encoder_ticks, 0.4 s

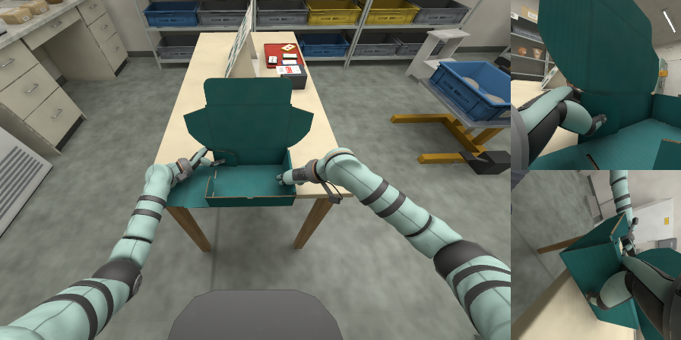R joints 35 40 -34 106 78 -69 -34, 493 -109 802, 42 0 -91, 1 100 0, 11, tips 12 30 102, 17 53 103, 3 53 104. L joints 30 13 2 70 110 -61 -14, 577 108 815, 5 -90 -43, -91 14 -40, 0, tips 18 -37 101, 17 -52 105, 2 -44 102. Torso joints 220. Base. Head 0 45. Camera 148 0 1334, 60 0 -80, 0 -100 0
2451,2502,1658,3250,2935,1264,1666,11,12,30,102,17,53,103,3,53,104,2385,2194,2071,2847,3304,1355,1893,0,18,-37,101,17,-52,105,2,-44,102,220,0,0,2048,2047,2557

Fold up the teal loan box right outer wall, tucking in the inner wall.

2474,2497,1651,3237,2955,1256,1657,5,12,33,102,17,52,103,3,52,104,2385,2193,2069,2842,3303,1353,1891,0,8,-59,87,16,-25,91,4,-34,95,219,0,0,2048,2047,2557
